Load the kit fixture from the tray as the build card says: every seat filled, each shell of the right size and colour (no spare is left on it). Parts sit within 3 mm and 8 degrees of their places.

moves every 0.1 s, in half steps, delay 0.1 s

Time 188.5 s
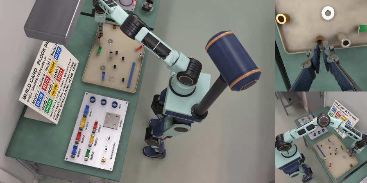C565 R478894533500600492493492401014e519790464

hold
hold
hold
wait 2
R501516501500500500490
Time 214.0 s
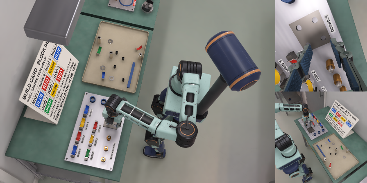C565 R503894383509600497591491461045e577807341

R510502610503524500500e440500516
R507500610503524500500e432500522
R500498612503522500500e420500530
R493498610501522499500e412500538
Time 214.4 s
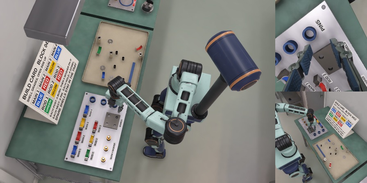C565 R506894406508600495583491445045e564806345

R488500606500522500500e407500548
R487500607501522501500e410506551
R486500609503522500500e410506562
R483500611503522500500e411506569
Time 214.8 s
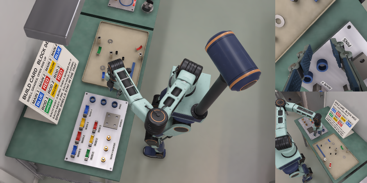C565 R503894430507600494573491432045e544806355

R483500606501520501500e420506572
R483500589501518501500e435508565
R483504566501514501500e454508550
R488518537501508501500e474512528
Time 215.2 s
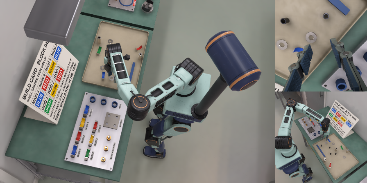C565 R500894452506600493562491422045e526807371

R494528517501504501500e486516514
R497532506e493518504
R499530501e497516497
R499518499e499512499
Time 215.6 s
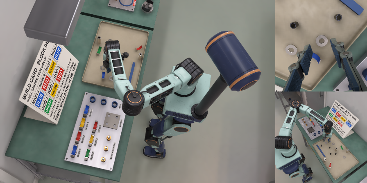C565 R498899457505600493559491420045e522810376

hold
R500500500
hold
R500502500
R501514499
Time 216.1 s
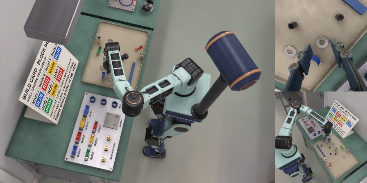C565 R498901457505600493559491420045e521812376

R503526497
R504530499
R503524500
R501516499
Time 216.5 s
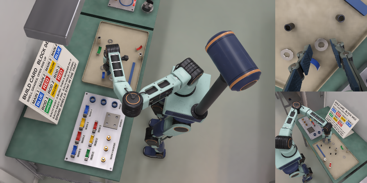C565 R499906457505600493559491420045e521814376

R500512500
hold
hold
R500508500500500500490
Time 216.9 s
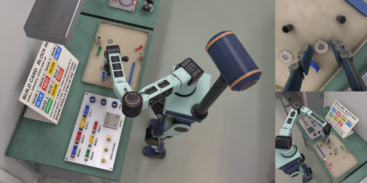C565 R499908457505600493559492420045e521814376

R500508500500500500490
R500508500500500500490
R500508500500500500490
R500508500500500500490
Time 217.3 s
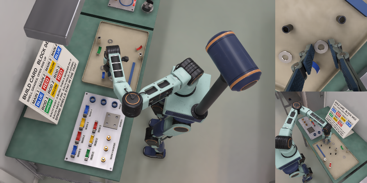C565 R499908457505600493559492420035e521814376

R500508500500500500490
R500508500500500500490
R500508500500500500490
R499502499
R499492499
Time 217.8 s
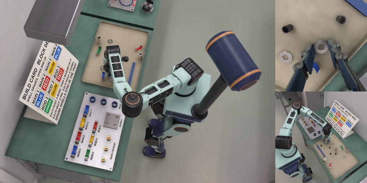C565 R499908457505600493559492420032e521814376

R499474499e504492496
R500458500e506484497
R501456501e506480497
R501466501
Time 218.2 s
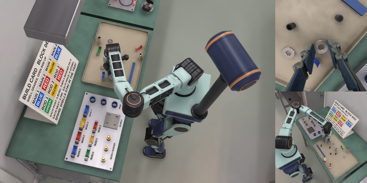C565 R499902457505600493559492420032e522812375

R501478501
hold
hold
hold
